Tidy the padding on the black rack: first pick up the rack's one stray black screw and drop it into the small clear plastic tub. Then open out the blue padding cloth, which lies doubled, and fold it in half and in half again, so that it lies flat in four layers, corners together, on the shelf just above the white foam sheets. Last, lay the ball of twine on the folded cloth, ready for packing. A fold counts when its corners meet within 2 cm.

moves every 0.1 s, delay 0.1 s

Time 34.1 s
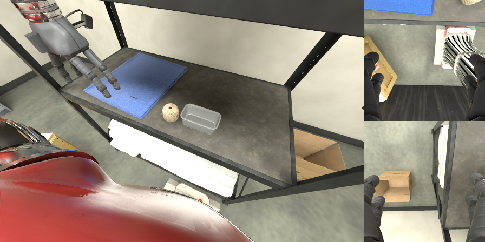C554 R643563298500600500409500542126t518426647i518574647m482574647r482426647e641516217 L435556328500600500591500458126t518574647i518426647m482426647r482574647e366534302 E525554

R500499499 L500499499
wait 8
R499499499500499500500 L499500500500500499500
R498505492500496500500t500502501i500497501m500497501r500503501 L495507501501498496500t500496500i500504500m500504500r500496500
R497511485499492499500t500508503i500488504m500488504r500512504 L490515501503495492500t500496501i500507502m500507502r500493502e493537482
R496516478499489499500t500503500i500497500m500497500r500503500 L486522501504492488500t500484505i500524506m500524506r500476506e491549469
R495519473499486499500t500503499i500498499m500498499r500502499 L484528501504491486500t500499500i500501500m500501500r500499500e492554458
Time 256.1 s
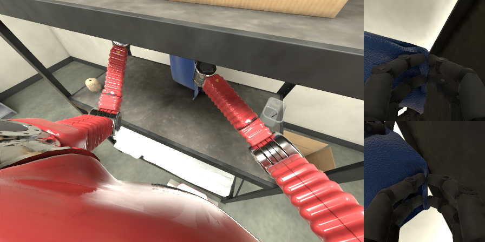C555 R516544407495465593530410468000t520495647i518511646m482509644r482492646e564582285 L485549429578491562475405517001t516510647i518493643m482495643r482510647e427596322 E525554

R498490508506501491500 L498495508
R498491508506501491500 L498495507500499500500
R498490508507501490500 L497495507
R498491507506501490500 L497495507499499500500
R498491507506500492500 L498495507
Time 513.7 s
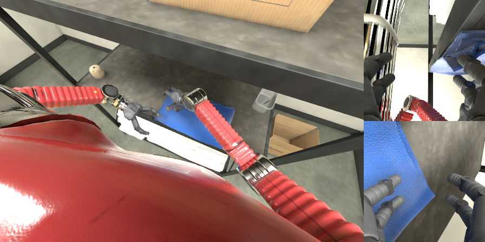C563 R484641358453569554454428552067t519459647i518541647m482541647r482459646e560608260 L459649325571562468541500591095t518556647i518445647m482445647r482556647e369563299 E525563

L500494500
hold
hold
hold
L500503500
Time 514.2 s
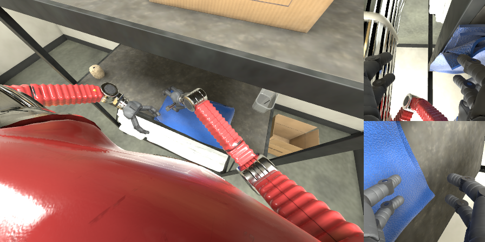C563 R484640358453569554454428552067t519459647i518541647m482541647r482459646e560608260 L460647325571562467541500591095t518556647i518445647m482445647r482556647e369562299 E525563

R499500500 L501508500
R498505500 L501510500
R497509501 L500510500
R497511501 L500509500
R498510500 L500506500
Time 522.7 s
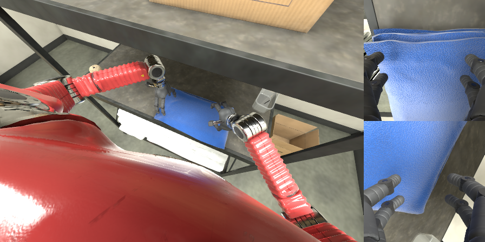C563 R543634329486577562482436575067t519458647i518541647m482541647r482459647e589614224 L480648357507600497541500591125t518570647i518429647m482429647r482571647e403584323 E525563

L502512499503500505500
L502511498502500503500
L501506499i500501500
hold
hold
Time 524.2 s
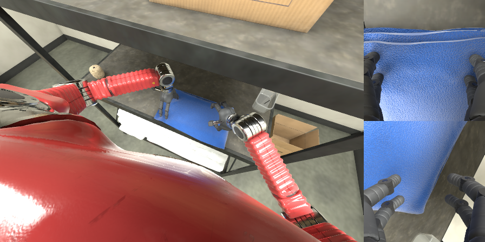C563 R543634329486577563482436575067t519458647i518541647m482541647r482459647e589614225 L481656357500600500541500591126t518574647i518426647m482426647r482574647e407587323 E525563

L499502499m500501500
hold
hold
L496502501m500502500r500499500
L493503503i500501500
L488503506m500502500
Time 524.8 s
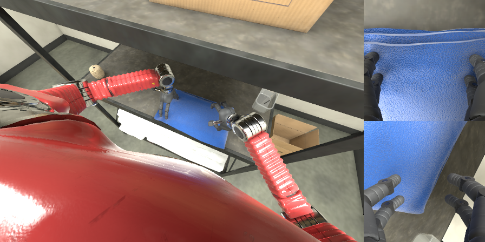C563 R543634329486577563482436575067t519458647i518541647m482541647r482459647e589614225 L481656357500600500542500591126t518574647i518426647m482426646r482574647e407587323 E525563

L485502507500500500500r500499500
L484502508
L484502508
L484502508m500502501
L485502508
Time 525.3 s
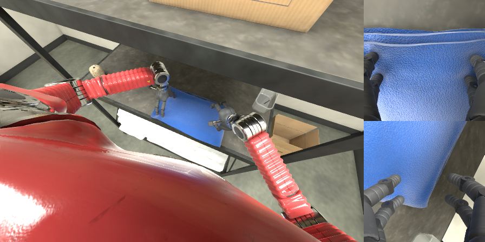C563 R543634329486577563482436575067t519458647i518541647m482541647r482459647e589614225 L474656361500600500542500591126t518574646i518426646m482426646r482574646e402584323 E525563

L485502508m500503501r500498500
L484502508
L484502507i500502501m500503502
L486502507t501499501r500499501
L490502505t501499500
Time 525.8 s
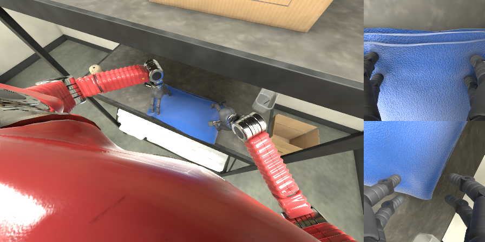C563 R543634329486577563482436575067t519458647i518541647m482541647r482459647e589614225 L468657365500600500542500591126t518574646i518426646m482426646r482574646e399582322 E525563

Li500503501
L497502500t501499500
Lm500503501
L496502501
L487502507m500503501
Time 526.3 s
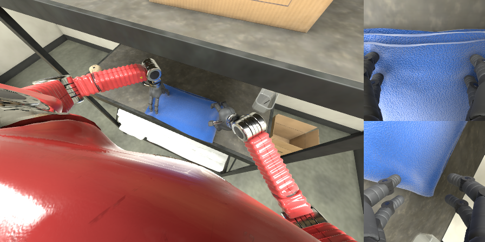C563 R543634329486577563482436575067t519458647i518541647m482541647r482459647e589614225 L466656366500600500542500591126t519574646i518426646m482426647r482574646e398581322 E525563

L477502513r500498501
L471502516t501499501i500502501
L469502517
L469502518
L469502517
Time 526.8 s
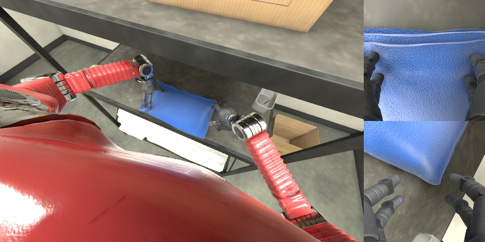C563 R543634329486577563482436575067t519458647i518541647m482541647r482459647e589614225 L453656374500600500542500591126t519574647i518426647m482426647r482574647e394577322 E525563

L469502517i500502501
L468502518t500499500
L469502517r500499501
L468502518
L470502517
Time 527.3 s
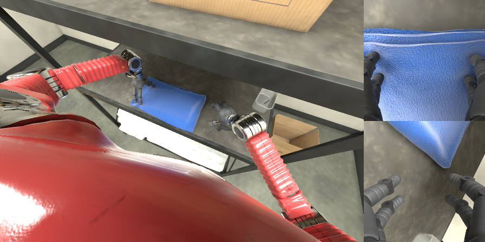C563 R543634329486577563482436575067t519458647i518541647m482541647r482459647e589614225 L438656383501600500542500591126t519574647i518426647m482426647r482574647e390573321 E525563

L470502517
L470502517
L468502518
L468502518r500499500
L469503517
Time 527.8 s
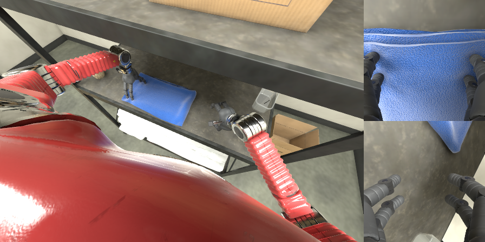C563 R543634329486577563482436575067t519458647i518541647m482541647r482459647e589614225 L424656392501600500542500591126t519574647i518426647m482426647r482574647e390571322 E525563

L472502516
L476502513
L484502508m500502500r500499500
L493502503i500501501
hold
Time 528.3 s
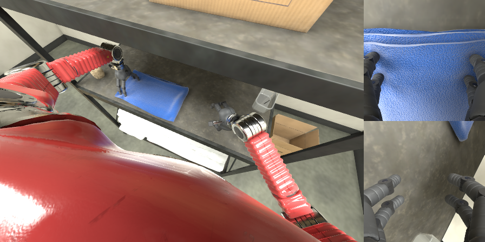C563 R543634329486577563482436575067t519458647i518541647m482541647r482459647e589614225 L415656398500600500542500591126t519574647i518426647m482427646r482574646e391571324 E525563

hold
L498496500
L498490499
L497487499m500501501
L496485497i500500499m500500501
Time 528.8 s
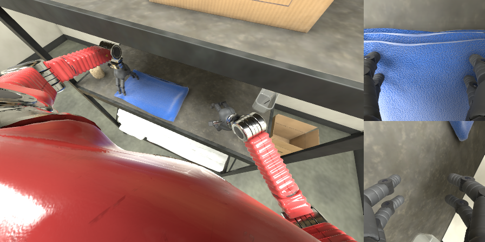C563 R543634329486577562482436575067t519458647i518541647m482541647r482459647e589614224 L414653397500600500542500591126t519573647i518427648m482428647r482573647e390569323 E525563

L492488494i500499499m500499500r500501500
L486494492t500501500m500499500
L486501492
L489505494
L495508497
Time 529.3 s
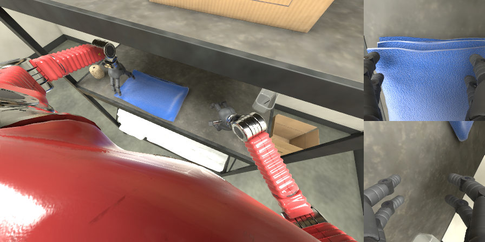C563 R543634329486577563482436575067t519458647i518541647m482541647r482459647e589614225 L408652394500600500542500591126t519574647i518427647m482426647r482574647e385566320 E525563

L498508499
L500507499
L500506499
L500506499
L500505500
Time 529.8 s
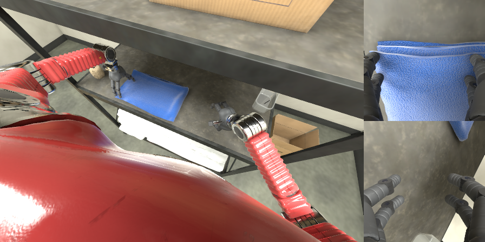C563 R543634329486577563482436575067t519458647i518541647m482541647r482459647e589614225 L408656394500600500542500591126t519574647i518426647m482426647r482574646e386568320 E525563

Lr500499500
L500501499t499499500
hold
hold
L500496499
L499490499
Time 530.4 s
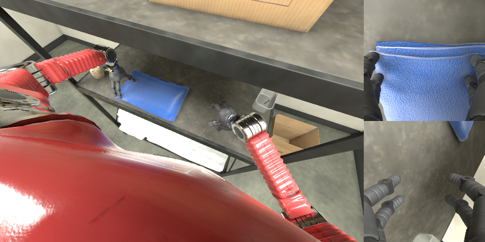C563 R543634329486577563482436575067t519458647i518541647m482541647r482459647e589614225 L408656394500600501541499591126t518574646i518426647m482426647r482574646e386568320 E525563

L498486499r500499501
L497485498499500499500t500499500
L491486496498500497500
L484488495497500494500
L480491494497500492500t500501500
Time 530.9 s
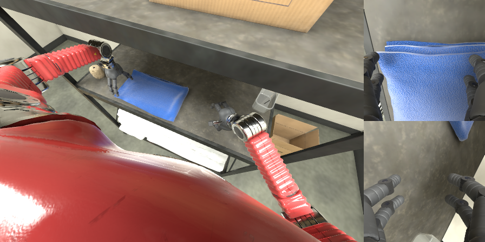C563 R543634329486577563482436575067t519458647i518541647m482541647r482459647e589614224 L404649393504600498542500591126t518573647i518426647m482426647r482573647e382563319 E525563

L478493492497500492500
L481494492497500493500
L483495494497500494500
L491497497
L497498499
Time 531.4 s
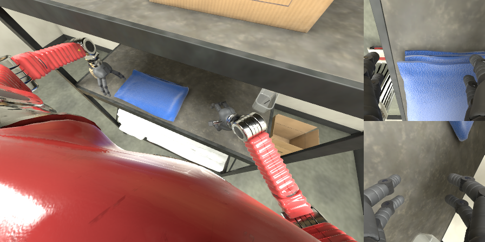C563 R543634329486577563482436575067t519458647i518541647m482541647r482459647e589614225 L396647390516599493541500591126t518574647i518426647m482426647r482573647e380561317 E525563

hold
hold
L496499494499497497500
L492500488498493493500
L489500484498490492500
L488500484498490491500
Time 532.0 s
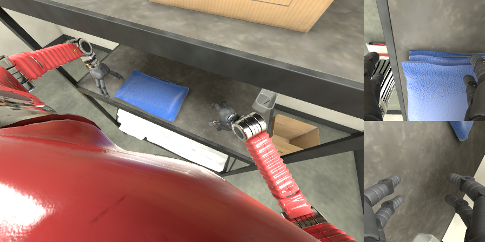C563 R543634329486577562482436575067t519458647i518541647m482541647r482459647e589614224 L394647386522597493535499594126t518574647i518426647m482426647r482573647e377559314 E525563

L488500483498490490500
L489501484498490490500
L489501484498489491500
L490501484498490491500
L490502485499491491500
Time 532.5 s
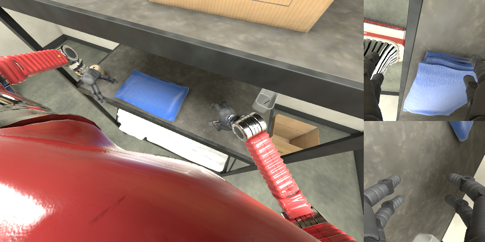C563 R543634329486577562482436575067t519458647i518541647m482541647r482459647e589614224 L388648378540592495516498599126t518574647i518426647m482426647r482573647e371555308 E525563

L492504485499491492500
L493506486499492492500
L494506487499493492500
L495507488499492492500
L495506488499492492500e498508491
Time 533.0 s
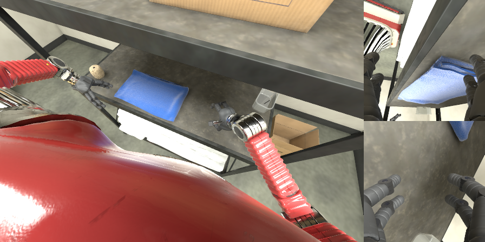C563 R543634329486577562482436575067t519458647i518541647m482541647r482459647e589614225 L384651371553585501500499600126t518574647i518426647m482426647r482573647e369555304 E525563

L495506488499493493500e498510491
L496505489500495494500
L498503494500497496500
L499500498
hold
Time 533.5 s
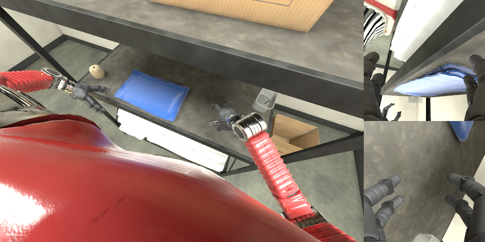C563 R543634329486577563482436575067t519458647i518541647m482541647r482459647e589614225 L383654367562579506490500600126t518574647i518426647m482426647r482573647e369558301 E525563

hold
L502496501502502503500t500498500i500502500m500502500r500499500
L504494502504503505500t500495500i500505500m500505500r500496500
L504493502505503506500i500505500
L505493502505504507500t500494500i500505500m500505500r500496499
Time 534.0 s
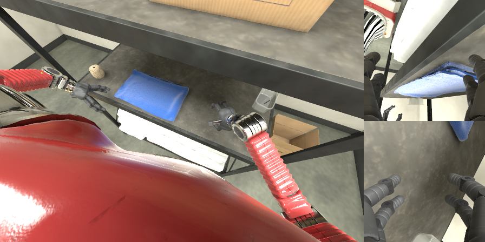C563 R543634329486577563482436575067t519458647i518541647m482541647r482459647e589614225 L384653367558581507493496600125t518571647i518430647m482430647r482571647e367552302 E525563

L505493502505504507500t500493500i500504500m500504500r500494499
L505493502505504506500t500491500i500506500m500505500r500491500
L505493502505503506500t500491500i500508500m500507500r500490500
L505493503505503506500t500493500i500510500m500509500r500495500
L504494502504504506500t500494500i500510500m500510500r500495500
